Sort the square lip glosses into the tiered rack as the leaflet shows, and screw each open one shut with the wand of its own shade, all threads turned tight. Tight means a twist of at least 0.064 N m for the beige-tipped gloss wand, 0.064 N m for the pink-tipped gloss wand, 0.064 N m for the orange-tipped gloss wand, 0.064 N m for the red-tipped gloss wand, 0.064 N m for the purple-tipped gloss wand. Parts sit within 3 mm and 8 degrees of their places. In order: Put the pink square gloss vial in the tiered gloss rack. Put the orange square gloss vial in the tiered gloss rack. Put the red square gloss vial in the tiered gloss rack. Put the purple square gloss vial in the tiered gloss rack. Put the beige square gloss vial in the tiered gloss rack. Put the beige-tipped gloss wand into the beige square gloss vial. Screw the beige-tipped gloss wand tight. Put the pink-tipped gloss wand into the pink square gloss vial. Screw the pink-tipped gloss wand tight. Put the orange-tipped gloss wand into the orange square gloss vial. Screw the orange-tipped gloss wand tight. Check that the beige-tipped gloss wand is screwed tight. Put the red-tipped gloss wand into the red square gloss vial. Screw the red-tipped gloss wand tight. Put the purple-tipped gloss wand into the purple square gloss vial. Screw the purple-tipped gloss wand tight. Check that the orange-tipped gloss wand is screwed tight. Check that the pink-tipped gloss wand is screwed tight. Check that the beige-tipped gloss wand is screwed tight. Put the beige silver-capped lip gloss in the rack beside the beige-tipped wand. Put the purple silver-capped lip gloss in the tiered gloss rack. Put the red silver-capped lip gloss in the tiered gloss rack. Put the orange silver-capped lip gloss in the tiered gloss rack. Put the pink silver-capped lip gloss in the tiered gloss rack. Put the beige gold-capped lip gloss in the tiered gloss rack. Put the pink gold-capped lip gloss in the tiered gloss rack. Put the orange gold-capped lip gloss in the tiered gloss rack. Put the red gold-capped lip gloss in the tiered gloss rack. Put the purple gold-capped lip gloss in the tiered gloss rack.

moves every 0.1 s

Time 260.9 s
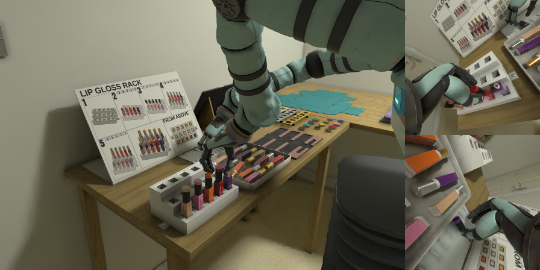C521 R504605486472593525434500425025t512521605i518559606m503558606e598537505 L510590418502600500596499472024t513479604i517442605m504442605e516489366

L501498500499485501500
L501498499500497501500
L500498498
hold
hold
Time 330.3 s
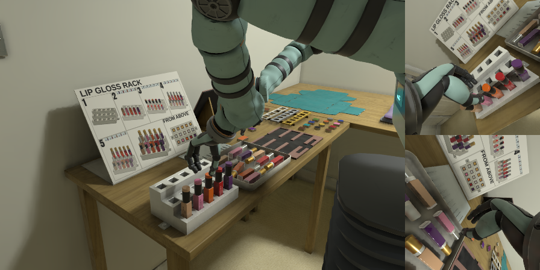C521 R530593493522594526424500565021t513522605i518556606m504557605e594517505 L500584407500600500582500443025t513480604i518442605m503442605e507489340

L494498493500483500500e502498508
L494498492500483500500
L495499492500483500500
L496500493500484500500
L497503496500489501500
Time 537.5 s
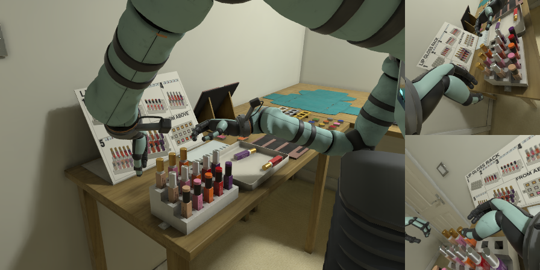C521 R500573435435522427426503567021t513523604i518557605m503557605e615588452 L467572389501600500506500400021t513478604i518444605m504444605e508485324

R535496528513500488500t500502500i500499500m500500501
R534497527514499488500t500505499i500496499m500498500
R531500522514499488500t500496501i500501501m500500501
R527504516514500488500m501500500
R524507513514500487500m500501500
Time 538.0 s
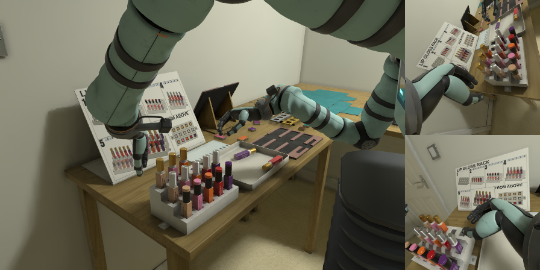C521 R517576447443554438427502568019t513524604i518556606m504556606e626585465 L467573389501600500506500400021t513478604i518444605m504444605e508485325

R523508512513500487500
R522508511514500487500
R522508510514500487500
R521509510514500487500
R521509510514499487500e501493514
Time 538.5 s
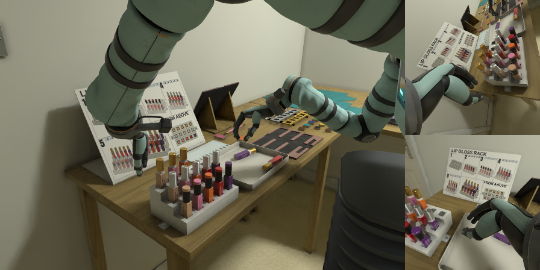C521 R530582454460580456428502569021t513523604i518556606m503557605e629582471 L467573389501600500506500400021t513478604i518444605m504444605e508485325

R521509510514499487500
R521510510514500487500
R520510510514500487500
R519511509514500487500
R518514508514500487500
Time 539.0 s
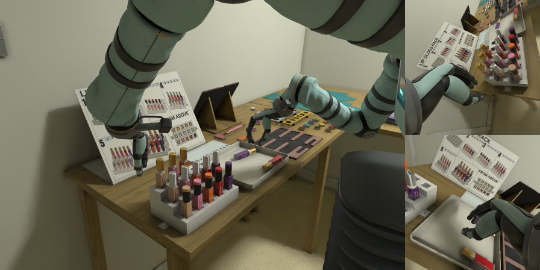C521 R541589461481596479428501570021t513523604i518556606m503557605e630580475 L467572389501600500506499400021t513478604i518444605m504444605e508485325

R516517506514500487500
R514517506514500487500
R513517505513500487500
R512518504512501488500e496502497
R510518503510501491500
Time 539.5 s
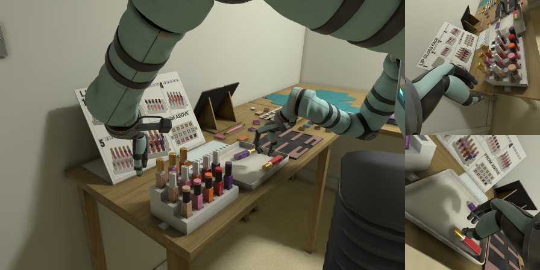C521 R549600464504600504429500570021t513523604i518556606m503557605e630581474 L467573389501600500506499400021t513478604i518444605m504444605e508485325

R506518502506500495500
R503518501
R502513501
R501507500
R500503499
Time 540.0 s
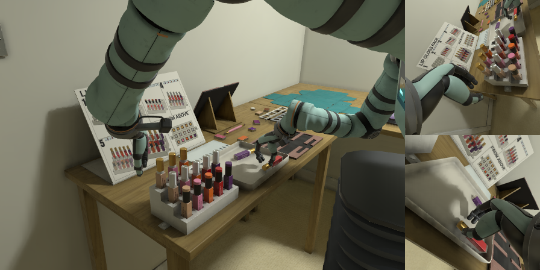C521 R550608465507599507429500570021t513523604i518556606m503557605e631580475 L468572389501600500506499400021t513478604i518444605m504444605e508485325

hold
hold
hold
R501500500
R501502500500500499500
R501503500
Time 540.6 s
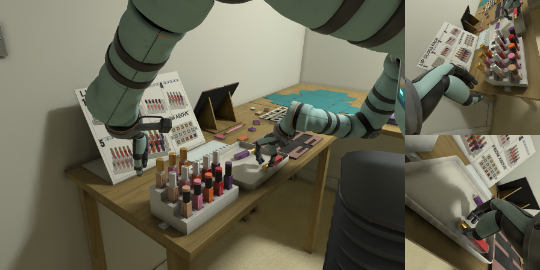C521 R550609465508599507429501570021t513523604i518556606m503557605e631580475 L467572389501600500506499400021t513478604i518444605m504444605e508485325

R501502500
R500501501500501500500
R499500501500503500500
R498499501500504500500
R499499502500504500500
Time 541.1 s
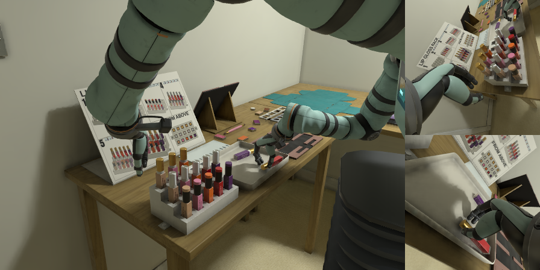C521 R549610466509599507432501573021t513523604i518556606m503557605e630581473 L467573389501600500506499400021t513478604i518444605m504444605e508485325

R501499500500503500500
R502500498
R502500499
R502501500
R501502500
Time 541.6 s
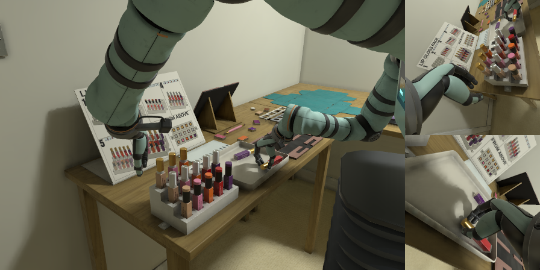C521 R550611466509599506433501575021t513523604i518556606m503557605e631582472 L467572389501600500506500400021t513478604i518444605m504444605e508485325

hold
R501500499
hold
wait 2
Rt500505500i500494500m500495500
hold
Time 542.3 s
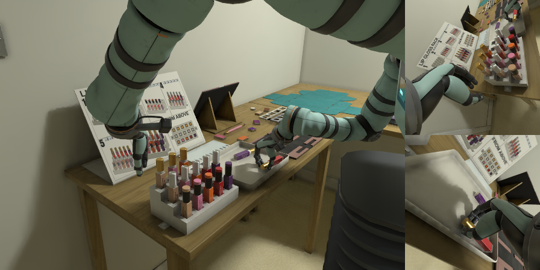C521 R550611465509599506433501575019t513524605i518555606m503556605e631582472 L467572389501600500506499400021t513478604i518444605m504444605e508485325

Rt500505500i500493500m500495500
R500499500t499500500i500498500m500497500
Rt500507498i499494498m500498499
R501499500t501515495i499491496m500496498
Rt502520493i499488495m500495497
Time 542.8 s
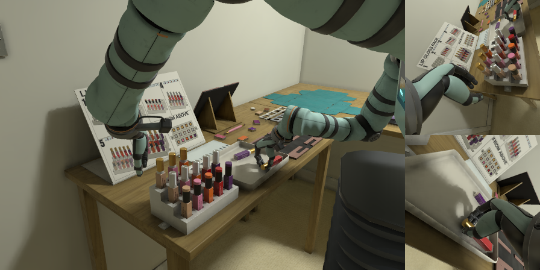C521 R550611466509599506433501575013t513526605i518551606m503552605e631582472 L467573389501600500506500400021t513478604i518444605m504444605e508485325

hold
Ri499487496m501494498
R501497500e498499503
R501496500
R501493499
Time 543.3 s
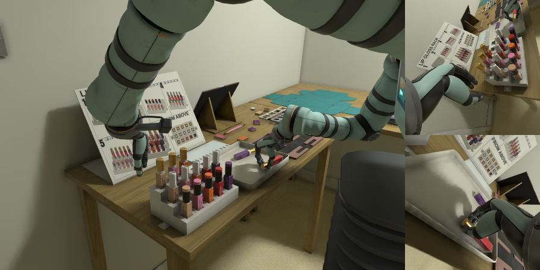C521 R550611466509599506433501575012t513526604i517551606m504552606e630582473 L467573389501600500506499400021t513478604i518444605m504444605e508485325

R501490499
R501489500
R500487500
R500485500498500503500
R500483500493500508500e507495508
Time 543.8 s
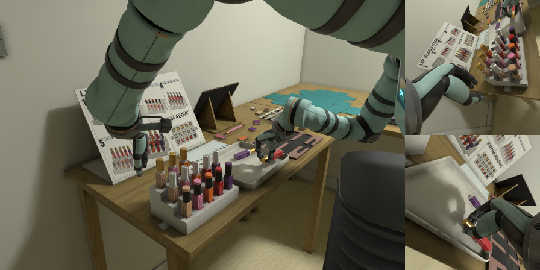C521 R550605466507600505433501575012t513526604i517551606m504552606e630583471 L467573389501600500506500400021t513478604i518444605m504444605e508485325

R500482500489500511500
R500481500487499512500
R498481499487499513500
R495481498487499513500e511492512
R492482497488499513500
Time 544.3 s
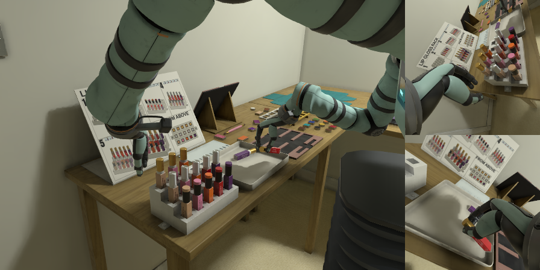C521 R547595464484597481432503573012t513526604i517551606m504552606e637578478 L468572390501600500506500400021t513478604i518444605m504444605e508485325

R490482496488499513500
R489482496487499512500
R489482496487499512500
R488482495487499513500
R485483494487499513500
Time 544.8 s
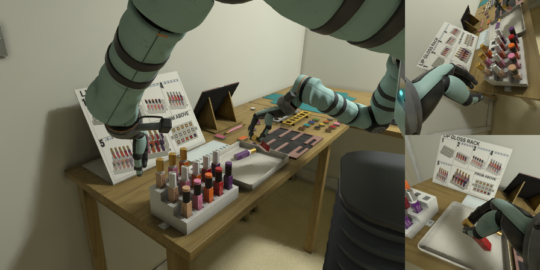C521 R540585461463583458430504571012t513527604i517551606m504552606e640577479 L467572389501600500506499400021t513478604i518444605m504444605e508485325

R483484493488499513500
R481484493488500513500
R480484493487500513500
R480485492487499513500
R480487492487499513500
